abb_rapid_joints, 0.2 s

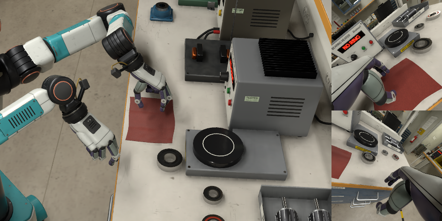R joints 125 8 -79 90 -105 86 -112, 576 147 74, -3 6 -100, 96 28 -2, 58, tips 15 11 122, 23 85 123, 7 83 123, -8 32 79, -18 32 71. L joints -12 99 57 123 75 -96 76, 503 396 55, 7 -6 -100, -77 -64 -1, 50, tips 15 -15 122, 23 -80 123, 6 -80 123, -9 -31 79, -18 -32 70. Torso joints 134. Camera 1336 -419 1075, -51 54 -67, 69 72 5
T_ROB_R: MoveAbsJ [124.8,7.6,-78.7,89.6,-104.6,86.3,-111.5], vmax, fine, tool0;
T_ROB_R: g_MoveTo 57.9;
T_ROB_R: Set_thumb [15.2,11.4,122.1];
T_ROB_R: Set_index [23.3,85.2,123.2];
T_ROB_R: Set_middle [6.6,83.3,123.0];
T_ROB_R: Set_ring [-8.4,31.7,78.8];
T_ROB_R: Set_little [-18.1,32.3,70.7];
T_ROB_L: MoveAbsJ [-11.8,98.5,56.6,122.9,75.0,-95.6,76.1], vmax, fine, tool0;
T_ROB_L: g_MoveTo 49.9;
T_ROB_L: Set_thumb [14.8,-15.2,121.8];
T_ROB_L: Set_index [23.4,-79.9,122.8];
T_ROB_L: Set_middle [6.4,-80.2,122.9];
T_ROB_L: Set_ring [-8.9,-31.2,78.7];
T_ROB_L: Set_little [-18.0,-32.5,70.1];
Set_torso [134.2];

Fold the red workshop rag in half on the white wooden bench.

T_ROB_R: MoveAbsJ [123.9,2.0,-77.2,83.2,-103.7,82.1,-117.1], vmax, fine, tool0;
T_ROB_R: g_MoveTo 51.6;
T_ROB_R: Set_thumb [15.2,15.4,122.1];
T_ROB_R: Set_index [23.3,82.5,123.5];
T_ROB_R: Set_middle [6.6,80.3,123.0];
T_ROB_R: Set_ring [-8.9,31.3,78.9];
T_ROB_R: Set_little [-17.5,32.4,70.8];
T_ROB_L: MoveAbsJ [-8.6,92.2,57.6,123.9,74.4,-99.8,72.2], vmax, fine, tool0;
T_ROB_L: g_MoveTo 49.6;
T_ROB_L: Set_thumb [15.3,-15.1,122.4];
T_ROB_L: Set_index [23.5,-80.2,122.7];
T_ROB_L: Set_middle [6.5,-80.1,122.9];
T_ROB_L: Set_ring [-9.3,-31.1,77.6];
T_ROB_L: Set_little [-18.3,-32.3,71.0];
